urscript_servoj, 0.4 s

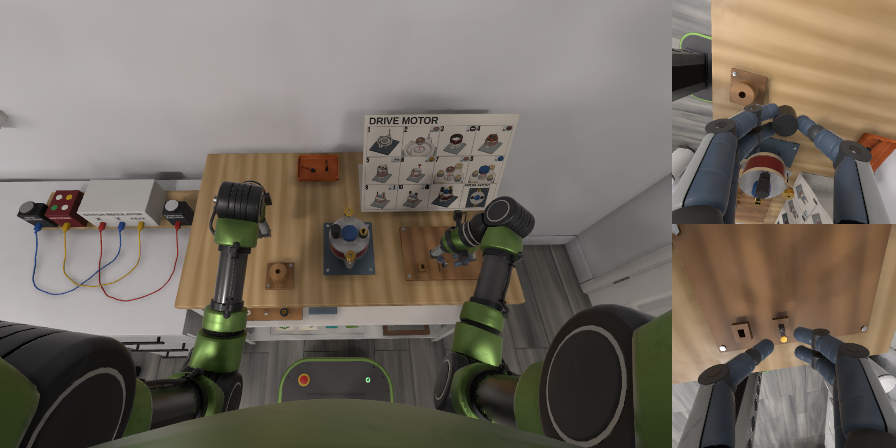R joints 22 -2 104 35 -112 79, 420 -308 940, 0 -9 -100, 0 -100 9, 22, tips 0 -20 145, 12 19 147, -12 19 146. L joints -8 -5 120 -12 -77 -163, 480 188 1023, 0 0 -100, 98 18 0, 18, tips 0 21 145, 12 -14 147, -12 -14 146. Torso joints 769. Base. Head 0 62. Camera 97 -1 1756, 47 0 -88, 0 -100 0
servoj([0.3870, -0.0415, 1.8233, 0.6146, -1.9598, 1.3717]) # right
rq_move(211) # right
set_thumb([0.000, -0.020, 0.145]) # right
set_index([0.012, 0.019, 0.147]) # right
set_middle([-0.012, 0.019, 0.146]) # right
servoj([-0.1371, -0.0823, 2.0963, -0.2075, -1.3467, -2.8475]) # left
rq_move(219) # left
set_thumb([0.000, 0.021, 0.145]) # left
set_index([0.012, -0.014, 0.147]) # left
set_middle([-0.012, -0.014, 0.146]) # left
set_torso([0.769])
set_base([0.000, 0.000, 0.0000])
set_head([-0.0007, 1.0825])

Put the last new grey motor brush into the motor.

servoj([0.3873, -0.0390, 1.8129, 0.6099, -1.9620, 1.3560]) # right
set_index([0.012, 0.019, 0.146]) # right
rq_move(249) # left
set_thumb([0.000, 0.013, 0.143]) # left
set_index([0.012, -0.005, 0.144]) # left
set_middle([-0.012, -0.005, 0.143]) # left
